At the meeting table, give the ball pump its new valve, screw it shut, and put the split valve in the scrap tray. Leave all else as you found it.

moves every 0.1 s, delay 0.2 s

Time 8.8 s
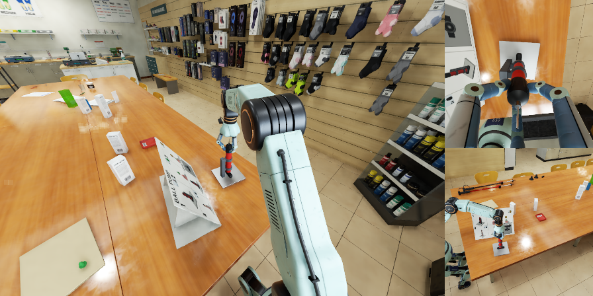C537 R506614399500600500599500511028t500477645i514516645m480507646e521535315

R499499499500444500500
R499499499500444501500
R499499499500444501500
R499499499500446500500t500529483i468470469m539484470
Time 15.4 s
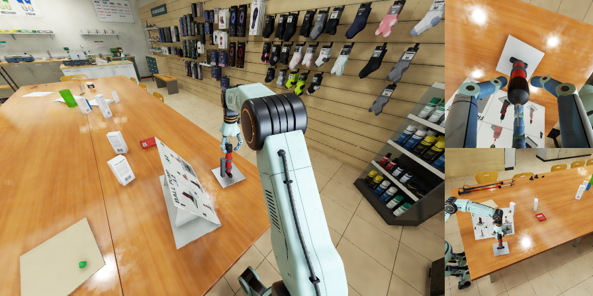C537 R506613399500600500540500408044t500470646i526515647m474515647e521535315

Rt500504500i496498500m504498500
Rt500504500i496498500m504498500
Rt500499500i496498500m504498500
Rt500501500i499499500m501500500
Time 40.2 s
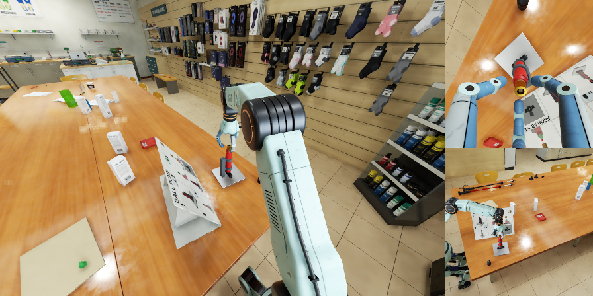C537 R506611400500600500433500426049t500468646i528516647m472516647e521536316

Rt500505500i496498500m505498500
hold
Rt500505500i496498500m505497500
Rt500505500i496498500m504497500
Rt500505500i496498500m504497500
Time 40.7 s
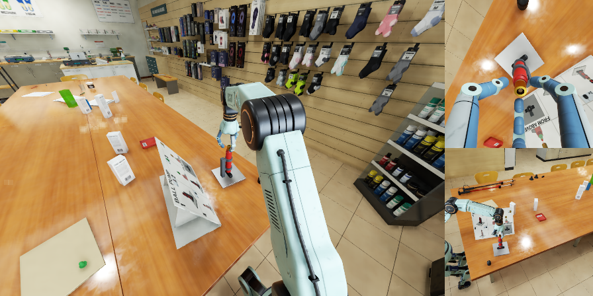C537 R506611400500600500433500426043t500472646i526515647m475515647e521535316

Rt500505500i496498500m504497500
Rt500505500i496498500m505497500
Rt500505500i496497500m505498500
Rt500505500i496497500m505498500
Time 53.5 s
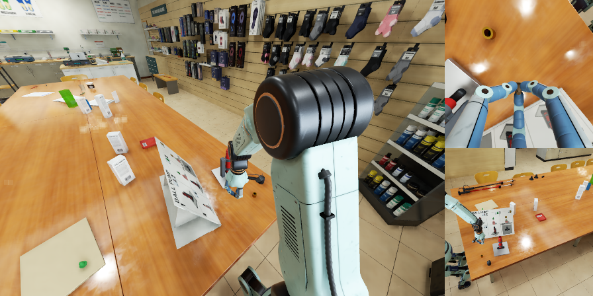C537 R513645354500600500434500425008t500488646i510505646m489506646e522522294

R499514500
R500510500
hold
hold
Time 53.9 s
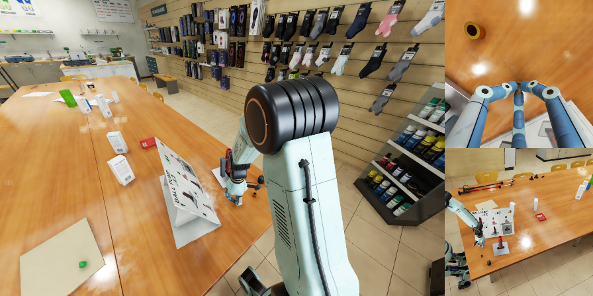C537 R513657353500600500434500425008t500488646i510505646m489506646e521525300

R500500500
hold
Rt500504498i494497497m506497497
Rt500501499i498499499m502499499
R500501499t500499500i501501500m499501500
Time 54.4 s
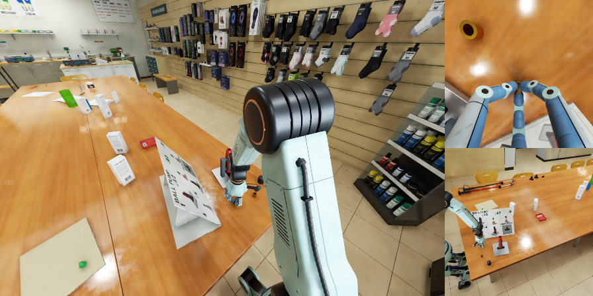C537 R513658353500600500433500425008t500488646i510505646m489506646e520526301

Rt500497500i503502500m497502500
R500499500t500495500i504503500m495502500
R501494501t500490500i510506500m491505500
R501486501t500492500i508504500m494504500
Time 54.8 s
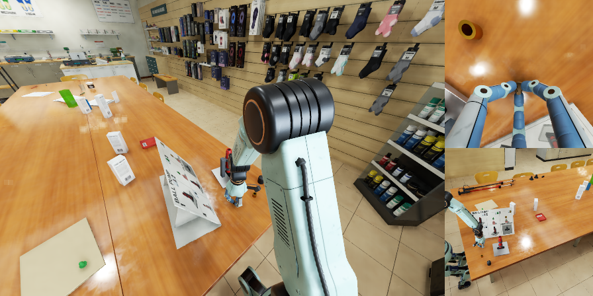C537 R513658353500600500433500425012t500486646i511507647m487508646e520526301

R499474500
R495464497i502501500
R485458492
R474458488
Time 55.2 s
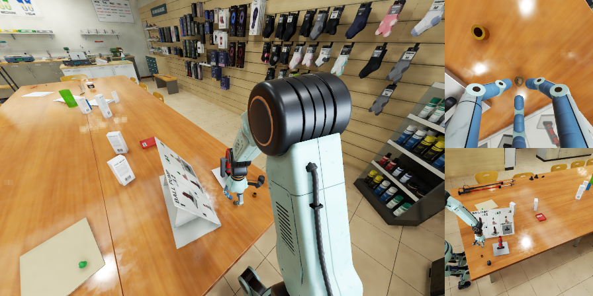C537 R513650353500600501433501425029t500477646i519511646m481512646e522523297

R469458486
R468458486
R470458486
R470457486
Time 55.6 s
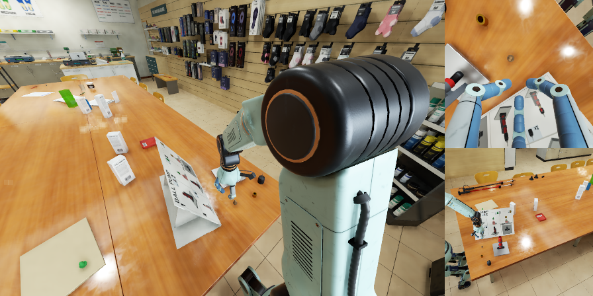C537 R502632348501600501433501425029t500477646i520511647m481512646e524517283

R468457485
R467459485
R466460485
R467460485
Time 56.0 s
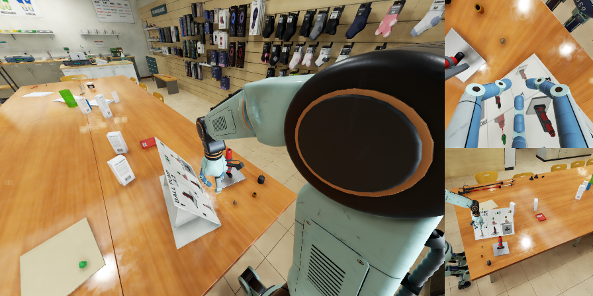C537 R489613341501600501433501425029t500477646i520511647m481512646e527515272

R467459484
R466459484
R466463485
R464466484
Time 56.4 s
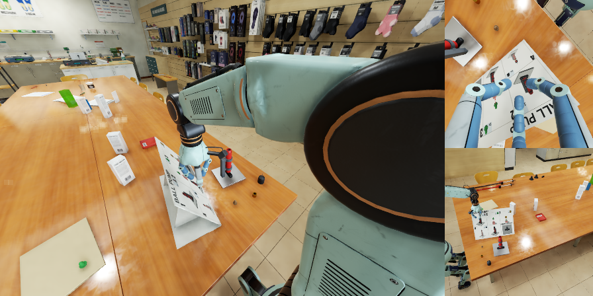C537 R475595335501600501433501425029t500477646i520511647m481512646e529514269

R460476482
R455487479
R453500478
R453511479
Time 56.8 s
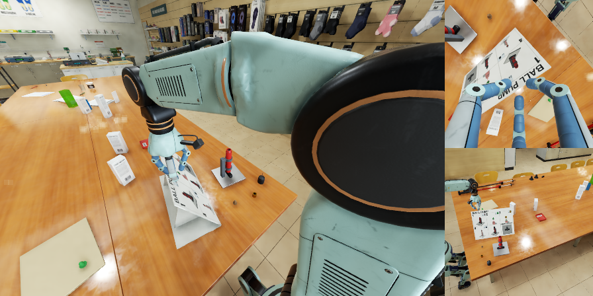C537 R458582327501600501433501425029t500477646i520511647m481512646e526514271

R455522479
R458530480
R460533481
R460534482
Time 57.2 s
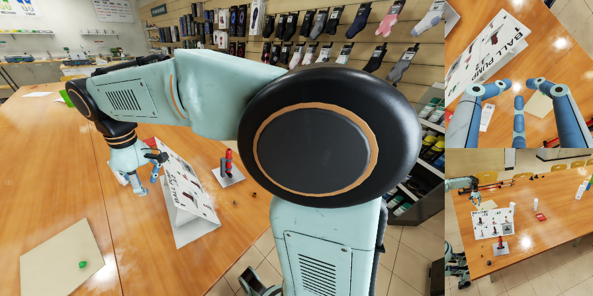C537 R439588318501600501433501425029t500477646i520511647m481512646e516517277

R459535483
R457536483
R457535483
R458534482
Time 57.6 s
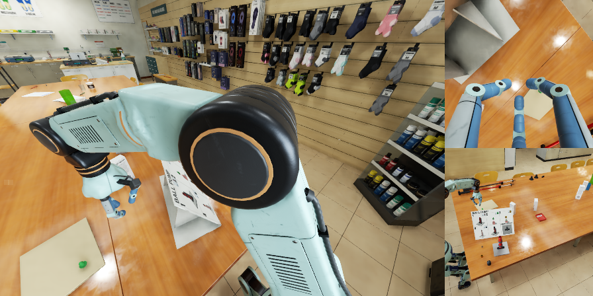C537 R421603310501600501433501425029t500477646i520511647m481512646e503523280

R458533482
R459532482
R461531481
R463531481
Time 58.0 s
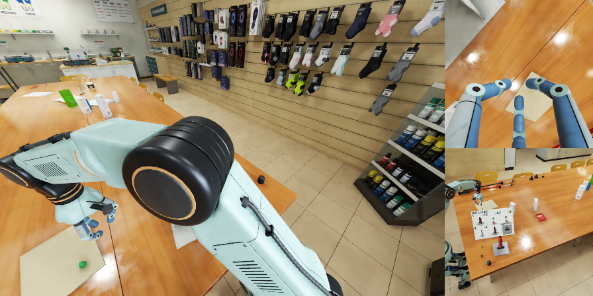C537 R403616302501600500433501425029t500477646i520511647m481512646e486533281

R462533482
R461534483
R463532484
R468527484
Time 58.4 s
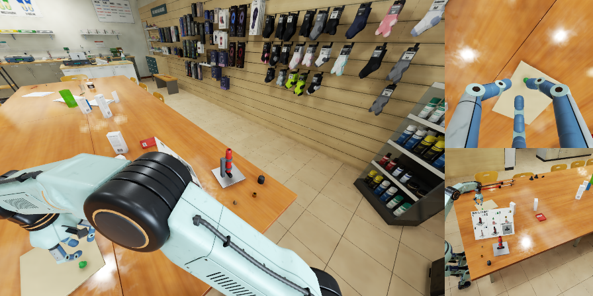C537 R387630294501600500433501425029t500477646i520511647m481512646e471546279

R478519489
R487512494
R493506498
R497504499
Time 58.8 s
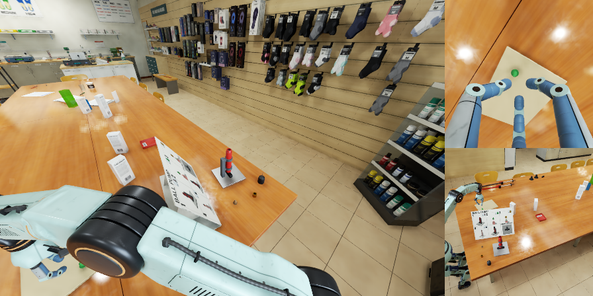C537 R375640289501600500433501425029t500477646i520511647m481512646e459562276

R499502500
hold
hold
hold
R503502504
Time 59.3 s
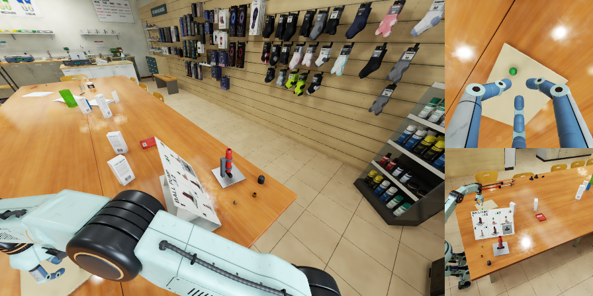C537 R373641288500600500433500425029t500477646i520511647m481512646e458564276

R506506508
R506513509
R504520507
R502524504
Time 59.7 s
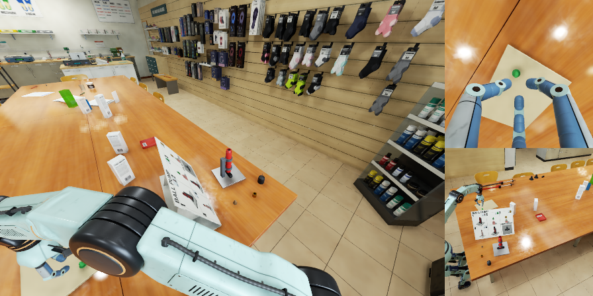C537 R375643290500600500433500425029t500477646i520511647m481512646e459563277

R500525502
R499521501
R500515500
R501507500
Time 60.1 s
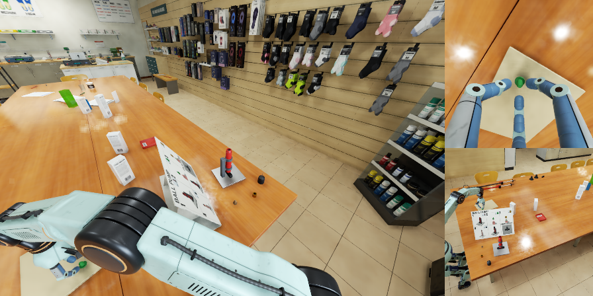C537 R376653292500600500433500425029t500477646i520511647m481512646e458565278

hold
hold
hold
hold
hold
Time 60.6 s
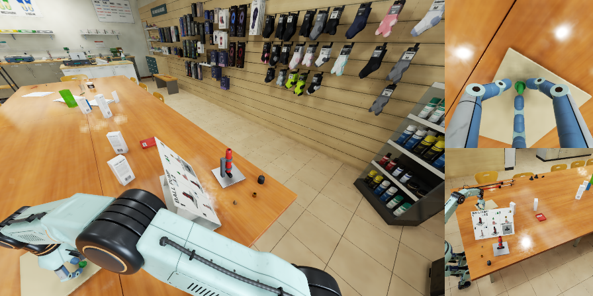C537 R376656292500600500433500425029t500477646i520511647m481512646e457567278

Rt500504500i496498500m503497500
hold
Ri496498500m503498500
Rt500504500i496497500m504498500
Ri496497500m504498500
Rt500504500i496497500m504498500
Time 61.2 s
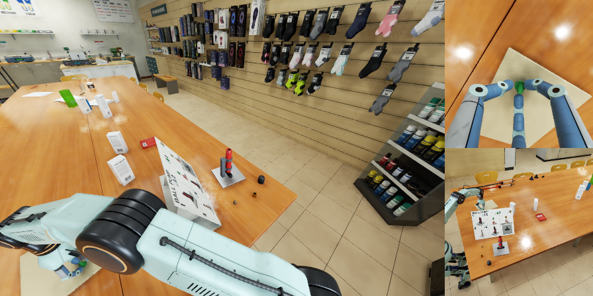C537 R376656292500600500433500425022t500481646i516509647m484509646e457567278

Rt500504501i495498500m504498500
Rt500504501i495498500m504498500
Rt500504500i495498500m504498500
Rt500506500i499499500m500499500
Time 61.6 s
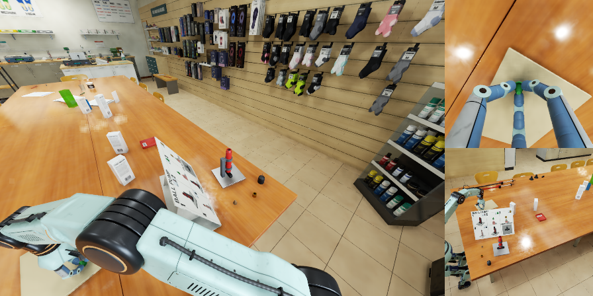C537 R376656292500600500433500425012t500486647i511506647m488507646e457567278

R500497500t500503498i496497497m504498498
R499491500t500506496i491495494m508495495
R499486499i490494494m510494494
R500484499t500506497i492495495m509495495
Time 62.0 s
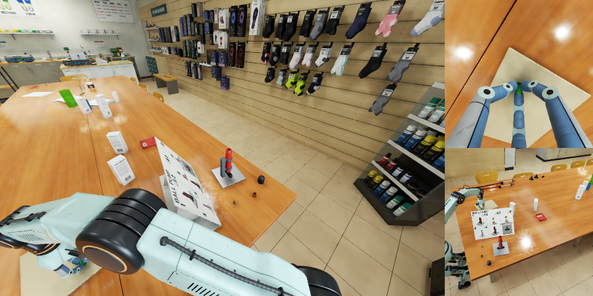C537 R376655292500600500433500425009t500488647i510506647m488507647e457567278

R500488499m509496495
hold
R500499500
hold
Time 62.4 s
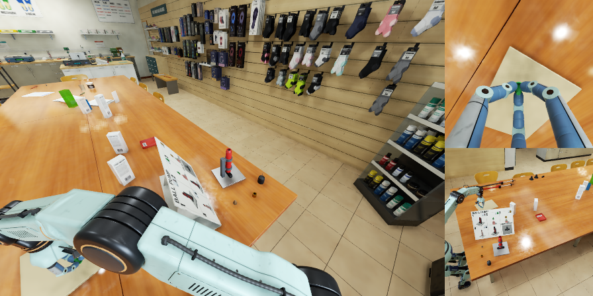C537 R376649292500600500434500425008t500488646i509506646m489506646e458564278

hold
R501493500
R502485501
R508475505
R516468512
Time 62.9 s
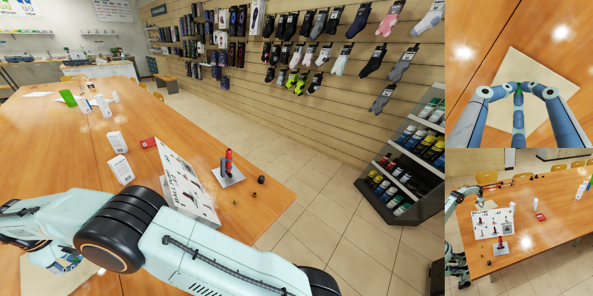C537 R376648292500600500433500425008t500488646i509506646m489506646e459564278

R525464519m510497495
R531465524
R533466527
R535466529
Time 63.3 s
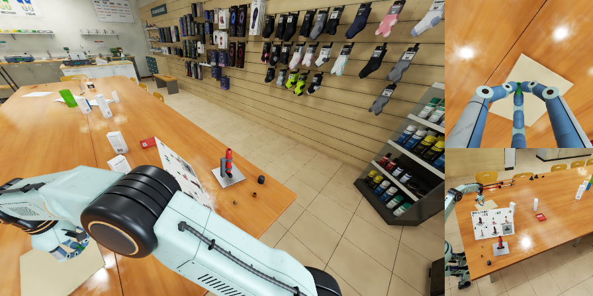C537 R384634298500600500433500425008t500488646i509506646m489506646e465553280

R536467529
R536467528
R534467528
R533466529
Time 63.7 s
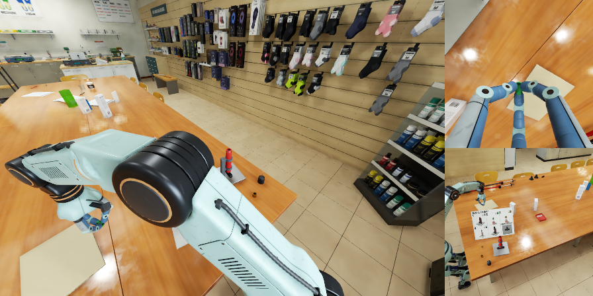C537 R399619310499600500434500425008t500488646i510506646m489506646e479540284

R533467530
R532469530
R531469529
R530467527
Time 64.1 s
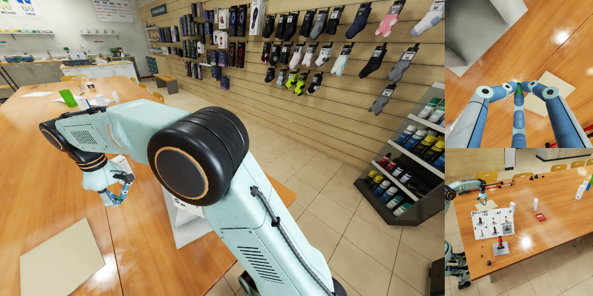C537 R414605323500600500434500425008t500488646i510506646m489507646e491531286

R531467526
R534468526
R536472529
R538479532
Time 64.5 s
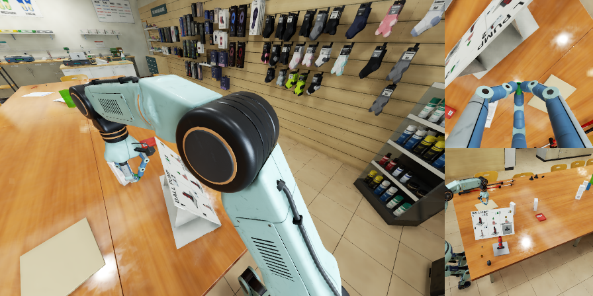C537 R428591335500600500434500425008t500488646i510506646m489507646e500527287

R540488532
R541496530
R541503531
R540508533
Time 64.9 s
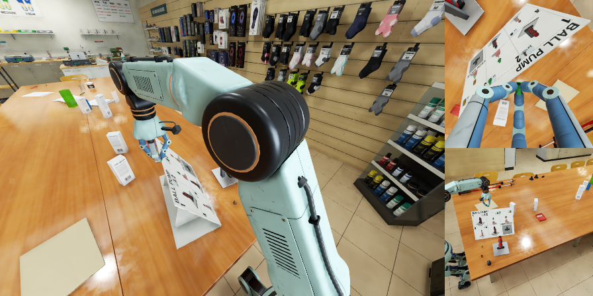C537 R445583348500600500434500425008t500488646i510506646m489507646e507524288

R539512535
R538514536t500505498i491496496m510496495
R539514536
R541513536
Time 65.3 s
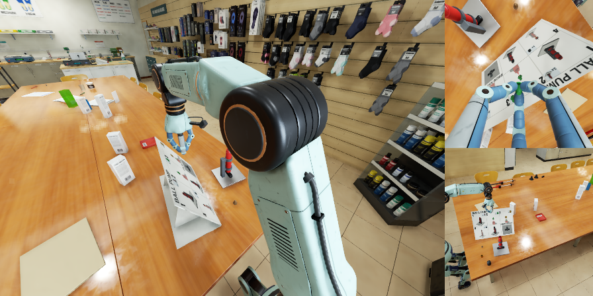C537 R462587362500600500434500425008t500488646i510506646m489507646e512523291

R542513534
R542515533
R541517534
R541517536
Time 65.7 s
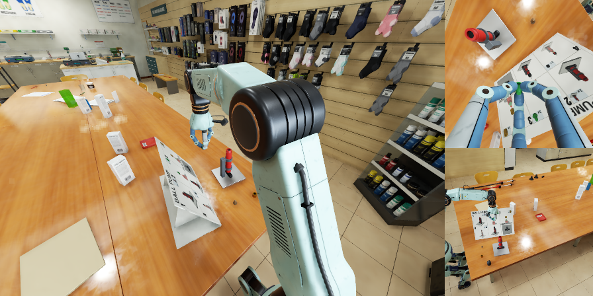C537 R480593377500600500434500425008t500488646i509506647m489507646e515525298

R540515535
R539513533
R533512527
R524512520
